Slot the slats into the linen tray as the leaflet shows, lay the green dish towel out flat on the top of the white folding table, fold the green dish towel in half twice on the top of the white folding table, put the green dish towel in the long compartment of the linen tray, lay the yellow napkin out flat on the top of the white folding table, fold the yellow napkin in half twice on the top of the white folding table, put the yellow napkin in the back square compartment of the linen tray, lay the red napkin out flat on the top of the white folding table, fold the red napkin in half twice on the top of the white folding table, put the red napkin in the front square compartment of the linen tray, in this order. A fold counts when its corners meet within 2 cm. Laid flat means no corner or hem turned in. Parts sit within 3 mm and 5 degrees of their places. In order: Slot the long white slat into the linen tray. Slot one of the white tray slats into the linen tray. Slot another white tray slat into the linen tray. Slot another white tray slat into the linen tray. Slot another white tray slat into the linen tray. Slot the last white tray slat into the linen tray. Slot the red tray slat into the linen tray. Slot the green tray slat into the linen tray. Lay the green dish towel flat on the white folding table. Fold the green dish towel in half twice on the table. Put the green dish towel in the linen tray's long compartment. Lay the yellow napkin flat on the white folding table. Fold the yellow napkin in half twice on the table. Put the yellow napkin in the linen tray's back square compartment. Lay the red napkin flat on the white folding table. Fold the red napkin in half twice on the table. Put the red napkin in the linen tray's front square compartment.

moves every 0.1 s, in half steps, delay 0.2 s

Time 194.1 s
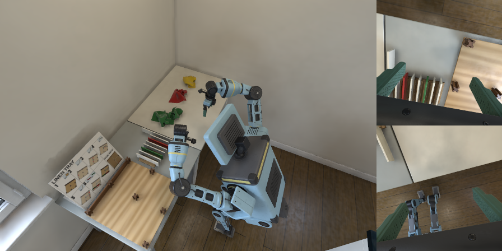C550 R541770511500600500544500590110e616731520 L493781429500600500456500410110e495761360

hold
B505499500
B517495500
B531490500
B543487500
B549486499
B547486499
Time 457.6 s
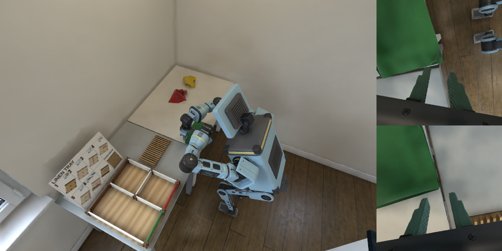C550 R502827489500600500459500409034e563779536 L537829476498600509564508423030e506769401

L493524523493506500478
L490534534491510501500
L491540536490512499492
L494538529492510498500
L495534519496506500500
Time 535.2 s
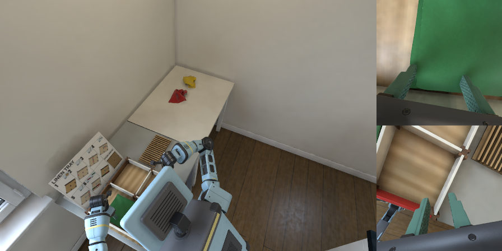C550 R468805401481598509477487596032e534780441 L388842345510599496591490459075e408794274

L498502492
hold
hold
hold
L498500501
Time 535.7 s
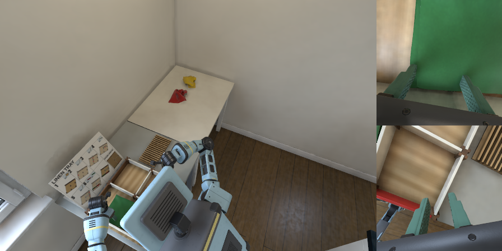C550 R468805401481598509477487596032e534780441 L387842343510599496591490459075e407794273

L498498501
L497496499
L495498496
L495500496
L497500495
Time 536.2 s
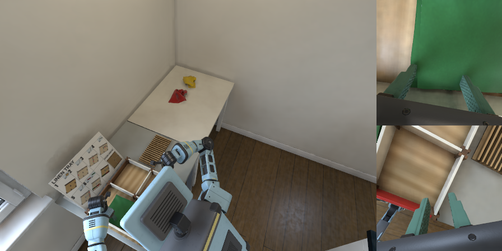C550 R468805401481598509477487596032e534780441 L386841343510599496591489459075e407794273

hold
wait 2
L500502500
hold
L499502498
L497500495
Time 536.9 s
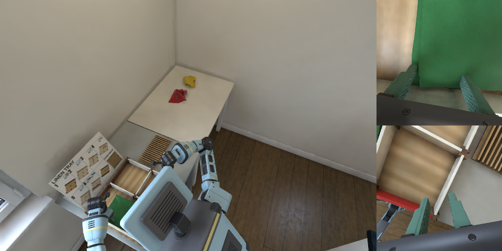C550 R468805401481598509477487596032e534780441 L386842342510599496591489459075e407794272

L496500493
L496500493
hold
hold
hold
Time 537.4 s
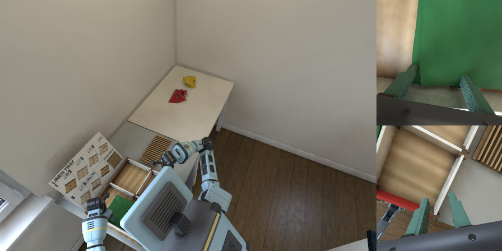C550 R468805401481598509477487596032e534780441 L385842341510599496591489459075e407794271

L502498503
L504496507
L506498510
L508502509
L506506506
L501508502
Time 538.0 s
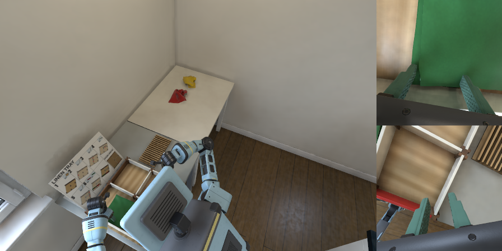C550 R468805401481598509477487596032e534780441 L386841343510599496591489459075e407794273

L499504498
L499502494
L498504492
L496504493
L497502495
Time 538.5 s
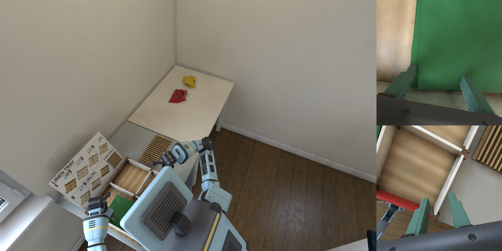C550 R468805401481598509477487596032e534780441 L386842342509599496591490459075e407794272

hold
hold
L499500498
L497498499
L495498496
L496498493
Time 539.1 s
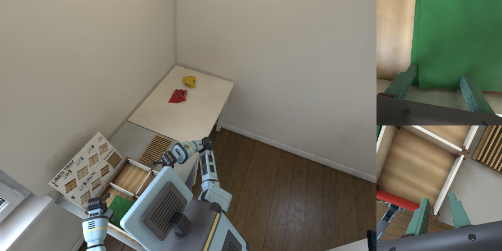C550 R468805401481598509477487596032e534780441 L386842342510599496591490459075e407794272

L495500491
L495500491
L495500491
L497500495
hold
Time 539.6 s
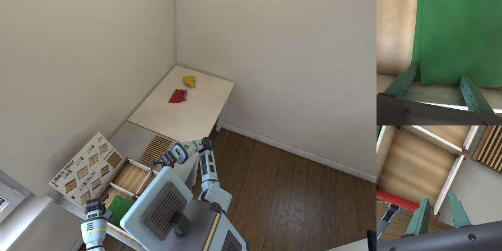C550 R468805401481598509477487596032e534780441 L385842340510599496591489459075e406794270

hold
L494496506498498497485
L488490512496496493467
L488492516496494489500
L487498514494492485471
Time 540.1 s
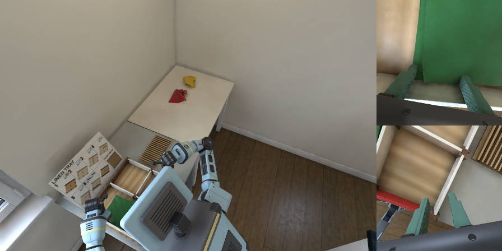C550 R468805401481598509477487596032e534780441 L383841341512599495591486461059e407793273

L488502512495492487500
L491504508497496490493
L497504502498498497500
L500504500
hold
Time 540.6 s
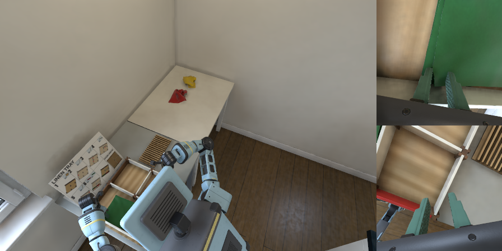C550 R468805401481598509477487596032e534780441 L381841343523597492591476466024e413793285

hold
L500500500500500500494
hold
L500500500500500500494
hold
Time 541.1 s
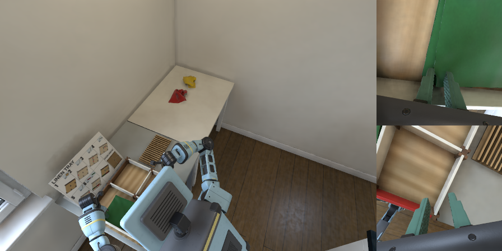C550 R468805401481598509477487596032e534780441 L381841343523597492591476467018e412793284

L502502499500500500494
L502502499500500500494
L499502498500500500505
hold
L500500500
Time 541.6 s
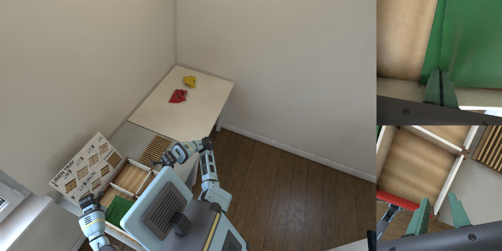C550 R468805401481598509477487596032e534780441 L381841343523597492591476467006e412793284

L500500500500500500495
hold
hold
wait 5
L498500501
L495500503
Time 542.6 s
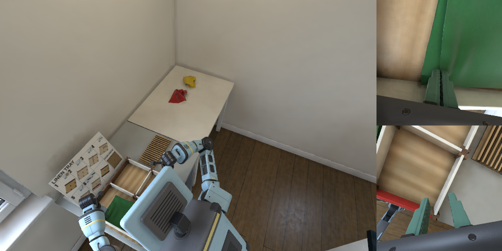C550 R468805401481598509477487596032e534780441 L381842343523597492591476467002e412793284

L491498505
L490496506
L489498509
L487500510
L488500507
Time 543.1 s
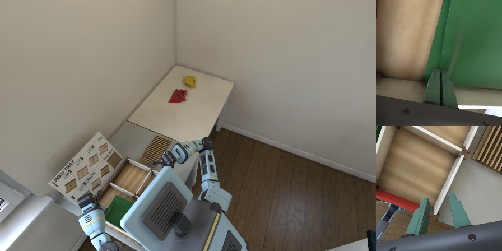C550 R468805401481598509477487596032e534780441 L379841344523597492591476467002e416792290

L491500505e536494546
hold
hold
Le504498502
hold
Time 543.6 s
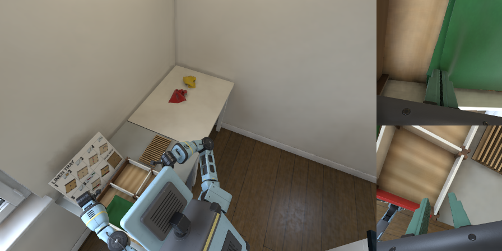C550 R468805401481598509477487596032e534780441 L377841345523597492591476466002e422791298

hold
hold
L499494503502500503500e473500465
L503486501502502508500
L504478500504502511500
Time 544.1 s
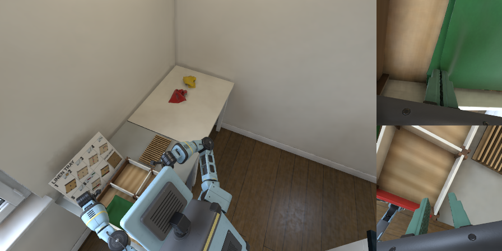C550 R468805401481598509477487596032e534780441 L377841346522597492591477466002e420791296

L509480499506500510500
L508476502506500510500
L507478500504502511500
L506478503504502511500
L505476504506502510500
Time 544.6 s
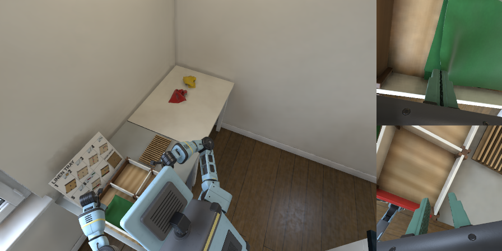C550 R468805401481598509477487596032e534780441 L379835346510599496593489464002e411789281

L501476506506502510500
L498476508504502511500
L491482512502502508500
L484492512
L486498508501500502500
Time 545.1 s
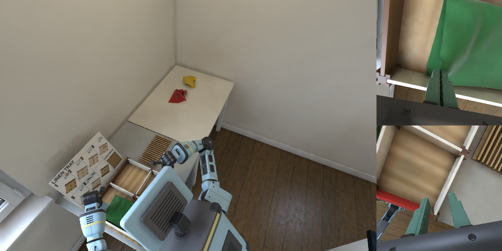C550 R468805401481598509477487596032e534780441 L378829348501600500593499463002e410786279

hold
hold
hold
hold
hold
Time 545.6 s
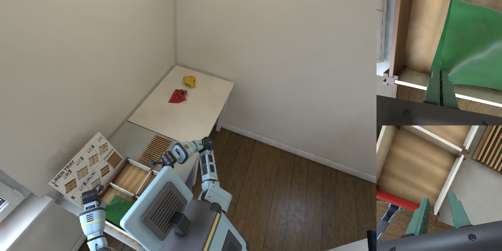C550 R468805401481598509477487596032e534780441 L377828349500600501593500463002e411786280

L497508499
L496518498
L496524498
L496524498
L497524499
L497524499499500498500
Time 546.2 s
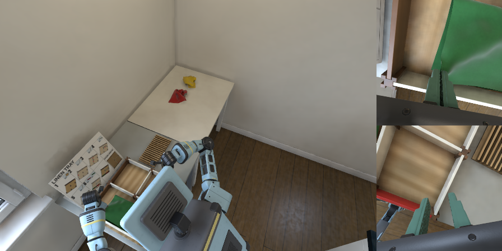C550 R468805401481598509477487596032e534780441 L376832348500600500593500463002e410788280

L497524499497500495500
L497524499496500493500
L497524499499502494500
L497520499499500494500
L497512499498500497500
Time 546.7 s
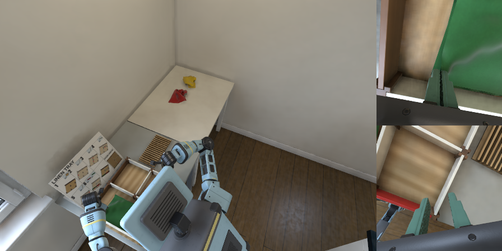C550 R468805401481598509477487596032e534780441 L375839348504600498593496463002e411791282

hold
hold
hold
hold
hold
L498500501
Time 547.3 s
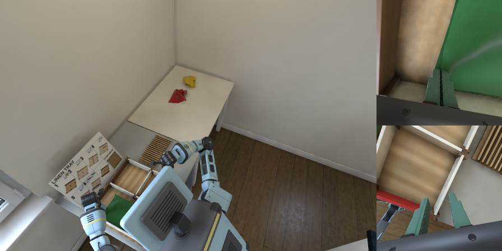C550 R468805401481598509477487596032e534780441 L375841348506600498592493462002e412792284

hold
hold
hold
L497500502500500500514
L493500504500500500513
L490500503
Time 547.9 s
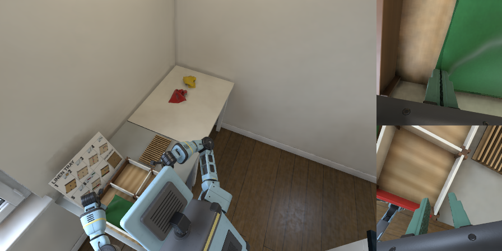C550 R468805401481598509477487596032e534780441 L374841348506600498592493462007e413792285

L490500503500500500507
L490500503
L490498503501500502513
L490490503502500508500
L493482504505500513506
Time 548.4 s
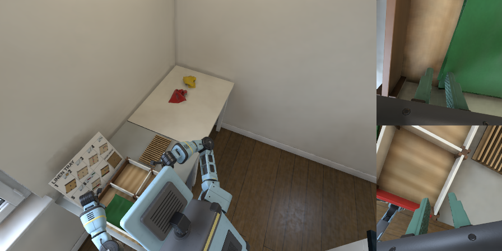C550 R468805401481598509477487596032e534780441 L372841349506600498592494462028e415791289

L496472505507500517500
L499462505507500517506
L504452507505500513500
L510448508505500509505
L507454505
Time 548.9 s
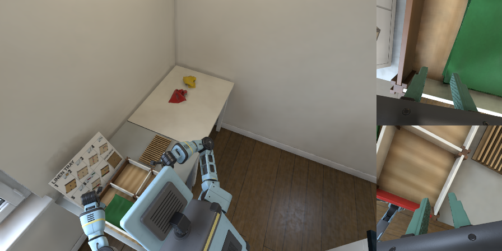C550 R468805401481598509477487596032e534780441 L371832350492600503592508462040e411787281

L504464502
L502480503
hold
hold
hold
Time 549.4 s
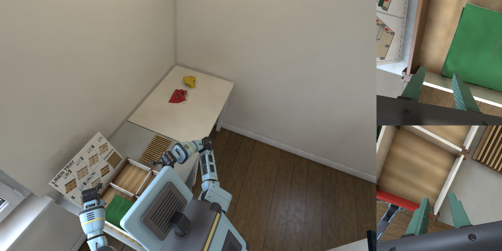C550 R468805401481598509477487596032e534780441 L372824351491599504592510463045e412783281

L512516488496502493515
L524532477493504483531
L526542473491502480500
L524546474490500478525
L524546477491500480500
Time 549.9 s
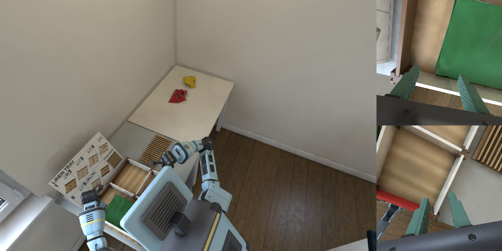C550 R468805401481598509477487596032e534780441 L376830348500600500592500461076e410786280

L524544481493500483500
L516536488497500490500
L509528495
L503518498
L503512498
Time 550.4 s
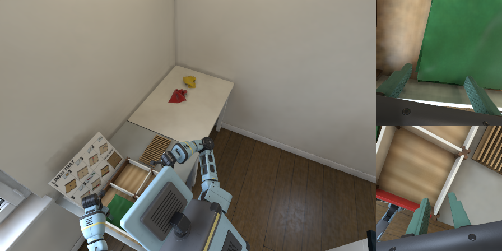C550 R468805401481598509477487596032e534780441 L381841343513599495591487461089e409793278

L504506495
L503502494
L503500489
L502500487
L502500487
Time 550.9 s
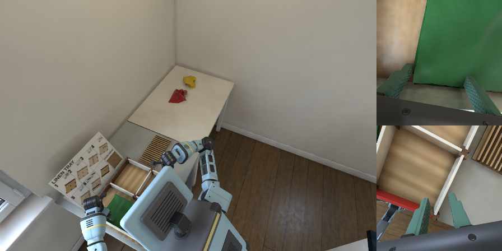C550 R468805401481598509477487596032e534780441 L382842342512599495591487461089e408794275

L502500487e494494485
L502500492
hold
hold
hold
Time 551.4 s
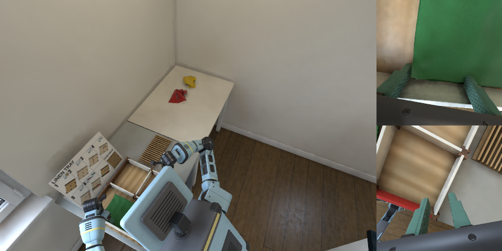C550 R468805401481598509477487596032e534780441 L382842339512599495591487461089e407794272

L497498502499500498500
L491498505
L490494506
L489488509498502501492
L485476514501502506500
L480466521504500511486
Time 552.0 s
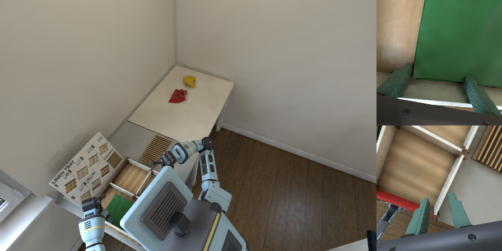C550 R468805401481598509477487596032e534780441 L381841340513599495591486461089e408792276

L476456526507500517500
L473452530509500520488
L472452535509500520500
L474456534509500520492
L478464529508500518500
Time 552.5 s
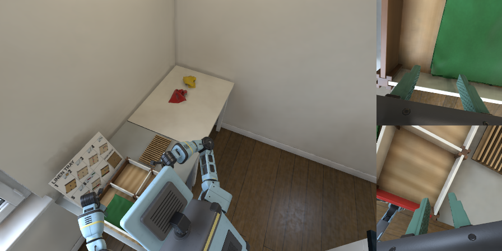C550 R468805401481598509477487596032e534780441 L374830347500600500592500460058e411785281

L482474520505500513500
L490488511502500508500
L498498504
hold
hold
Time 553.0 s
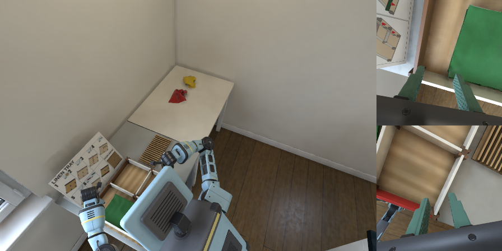C550 R468805401481598509477487596032e534780441 L370823353487599505591514461050e413782283

hold
L497518490
L493538481
L491548477
L492546482
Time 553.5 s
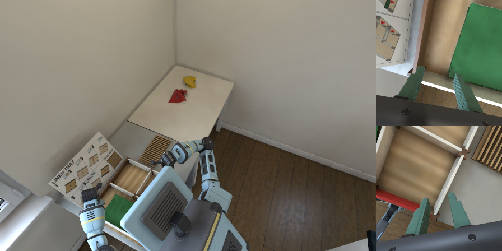C550 R468805401481598509477487596032e534780441 L369827351487599505591514461050e411784280

L492544486
L490538492
L490530494
L491522496
L493516500
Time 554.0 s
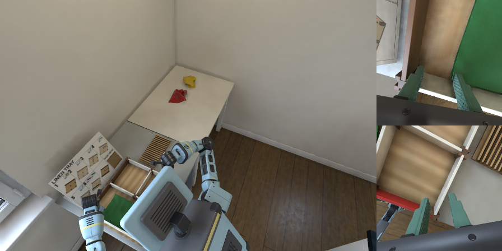C550 R468805401481598509477487596032e534780441 L366838347487599505591514461050e409790276

L493518500
hold
L494514501
hold
hold
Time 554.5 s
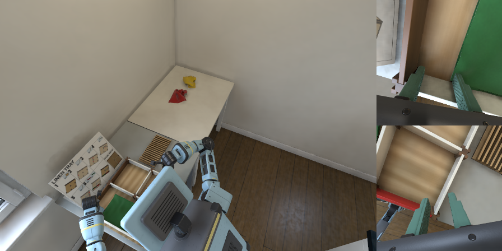C550 R468804401481598509477487596032e534780441 L366840347487599505591514461048e409791276

L495504499
L496494500
L498476504
L501454509
L507436517
L511434523
L513448522
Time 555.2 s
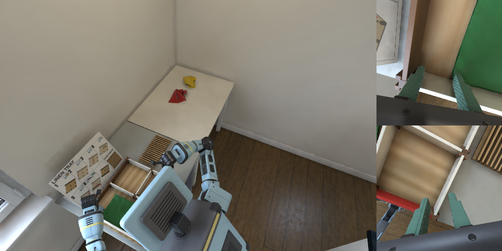C550 R468805401481598509477487596032e534780441 L366834348488599505591513461050e410786279

L513462518
L508478509
L502492503
hold
hold
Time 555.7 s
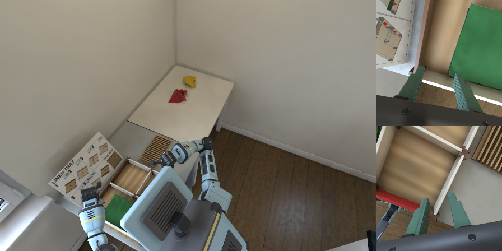C550 R468805401481598509477487596032e534780441 L369823353487599505591514461050e413781283

L493520492
L486540485
L483550482
L484548484
L489544485
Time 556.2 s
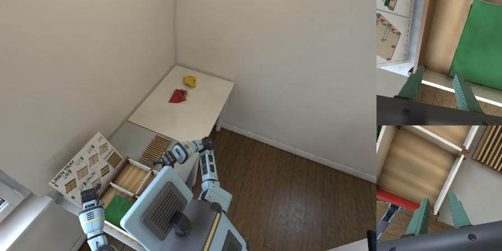C550 R468805401481598509477487596032e534780441 L367829351487599505591514461050e411785281

L491536489
L492530493
L490530492
L490528492
L490524492
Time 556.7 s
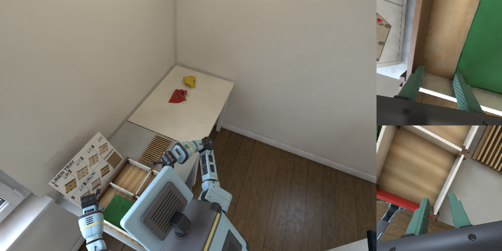C550 R468805401481598509477487596032e534780441 L365838349487599506590514460050e409790278

L490524492
L490526492
hold
L490518492
L492510491
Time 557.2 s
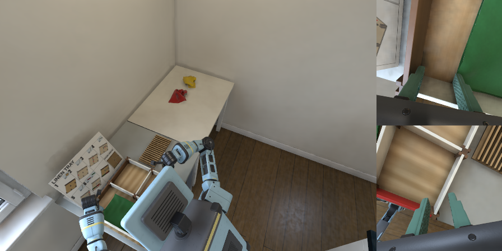C550 R468805401481598509477487596032e534780441 L365840349486599506590515460049e409791278

L492498491
L496478493
L506454494499496498497
L524432498498498497500
L544430495496498493492
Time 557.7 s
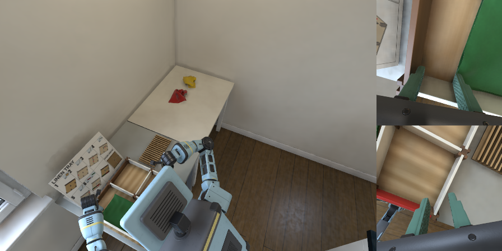C550 R468805401481598509477487596032e534780441 L365836348488599505591514460048e409789278

L560440495495500491500
L567448488497500490495
L570458480497500490500
L563470477496500493500
L540486486497500495500
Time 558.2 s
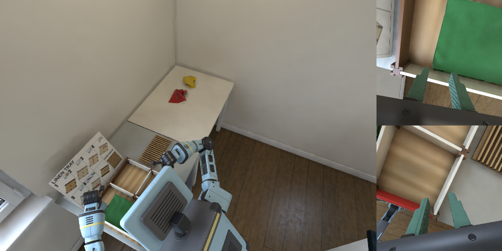C550 R468805401481598509477487596032e534780441 L381820345495600502592506460035e408781273

hold
hold
hold
hold
B500499500
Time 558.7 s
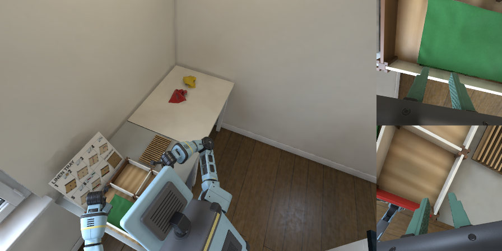C550 R468805401481598509477487596032e534780441 L386818344497600501592503460035e408781271

L500500500 B500498500
B500496500
B500495500
B500493500
B500491500
B500490500
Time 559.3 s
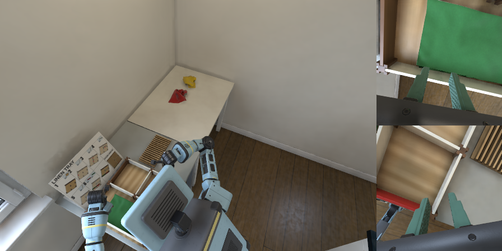C550 R469805403481598509477487596032e535780443 L387818346497600501592503460035e409781273

B500489500
B500487500
B500485500
B500484500
B500483500
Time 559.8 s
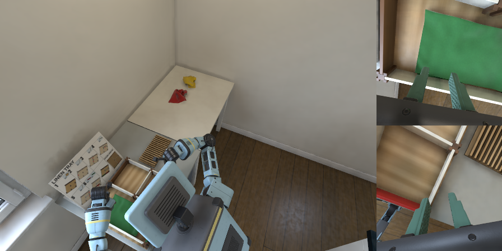C550 R472805409481598509477487596032e538780449 L390818352497600501592503460035e412781279

B500481500
B500480500
B499478500
B499477499
B500476499
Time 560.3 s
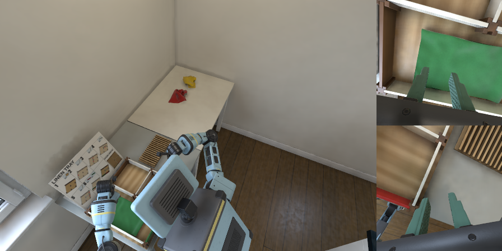C550 R476805419481598509477487596032e543780458 L395818361497600501592503460035e416781288

B500475500
B500473500
B500472500
B500471500
B500470500
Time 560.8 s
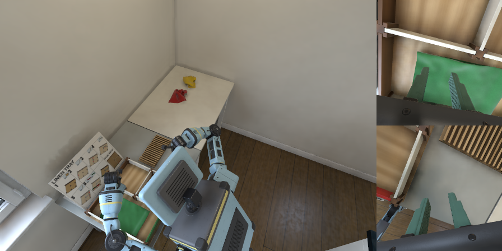C550 R483805432481598509477487596032e549780471 L401818375497600501592503460035e423781302

B500469500
B500468500
B500467500
B500466500
B500466500
